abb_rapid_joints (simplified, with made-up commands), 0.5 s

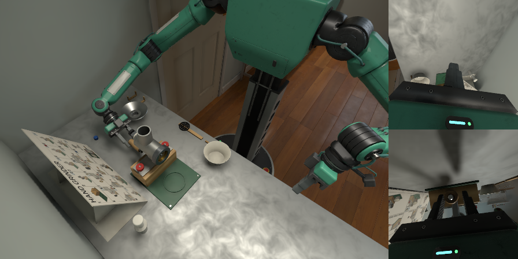R joints 32 41 -40 62 115 -76 79, 600 -298 49, 0 87 -50, -100 0 0, 40. L joints 5 63 -3 130 65 -82 -53, 480 353 264, 40 -22 -89, 91 3 40, 0. Torso joints 821. Base. Camera 889 285 864, -50 -39 -77, -63 77 2
T_ROB_R: MoveAbsJ [31.5,41.5,-40.2,61.9,115.4,-76.2,79.3], v10, fine, tool0;
T_ROB_R: g_MoveTo 39.9;
T_ROB_L: MoveAbsJ [4.9,62.6,-3.2,130.0,65.3,-81.8,-53.1], v10, fine, tool0;
T_ROB_L: g_MoveTo 0.0;
Set_torso [820.7];
Set_base [0.0,0.0,0.0];

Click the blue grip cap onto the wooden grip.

T_ROB_R: MoveAbsJ [42.1,49.0,-49.4,69.0,100.6,-79.2,88.6], v200, fine, tool0;
T_ROB_L: MoveAbsJ [5.1,62.7,-3.2,129.9,65.5,-81.9,-53.1], v10, fine, tool0;
Set_torso [819.7];
